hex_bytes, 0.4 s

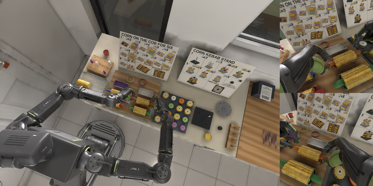R 89 1079 220, -46 87 16, 29 -2 96, 20, tips 10 27 124, 24 61 125, 7 65 125, -10 43 56, -22 41 51. L -53 1080 265, 40 91 -13, -34 2 -94, 14, tips 12 -30 124, 23 -59 124, 6 -60 124, -10 -43 56, -22 -42 51. Base. Camera 1159, 0 96 26, 100 0 0

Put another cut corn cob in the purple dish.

8AE81C7457955AC679B418238168008008148048008008008018048347F77FA8165408245248007157FEA8D8288568147FF7778167FF77F81680381D8687FE820846800800800
